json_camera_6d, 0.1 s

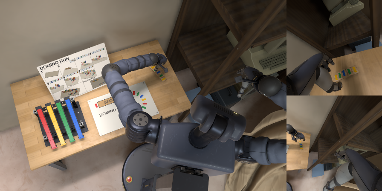R 430 -54 1028, -9 38 92, 19 -90 39, 96, tips 15 -12 123, 21 106 124, 4 106 125, -13 107 122, -28 104 102. L 113 -192 1550, -10 39 91, -68 65 -35, 41, tips 15 -8 124, 15 -85 125, 6 -44 74, -10 -40 66, -22 -39 59. Base. Camera 1470, 9 -38 -92
{"right": {"position": [0.430, -0.054, 1.028], "rotation": [-0.978, -0.209, -0.010, 0.188, -0.900, 0.394], "gripper": 0.096, "thumb": [0.015, -0.012, 0.123], "index": [0.021, 0.106, 0.124], "middle": [0.004, 0.106, 0.125], "ring": [-0.013, 0.107, 0.122], "little": [-0.028, 0.104, 0.102]}, "left": {"position": [0.113, -0.192, 1.550], "rotation": [0.729, 0.653, -0.204, -0.677, 0.648, -0.349], "gripper": 0.041, "thumb": [0.015, -0.008, 0.124], "index": [0.015, -0.085, 0.125], "middle": [0.006, -0.044, 0.074], "ring": [-0.010, -0.040, 0.066], "little": [-0.022, -0.039, 0.059]}, "base": [0.000, 0.000, 0.000]}

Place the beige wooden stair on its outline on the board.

{"right": {"position": [0.430, -0.054, 1.028], "rotation": [-0.978, -0.209, -0.011, 0.188, -0.899, 0.395], "gripper": 0.096, "thumb": [0.015, -0.012, 0.123], "index": [0.021, 0.106, 0.124], "middle": [0.004, 0.106, 0.125], "ring": [-0.013, 0.107, 0.122], "little": [-0.028, 0.104, 0.102]}, "left": {"position": [0.114, -0.192, 1.596], "rotation": [0.692, 0.688, -0.217, -0.716, 0.617, -0.328], "gripper": 0.041, "thumb": [0.015, -0.008, 0.124], "index": [0.016, -0.085, 0.125], "middle": [0.006, -0.044, 0.075], "ring": [-0.010, -0.040, 0.066], "little": [-0.021, -0.039, 0.060]}, "base": [0.000, 0.000, 0.000]}
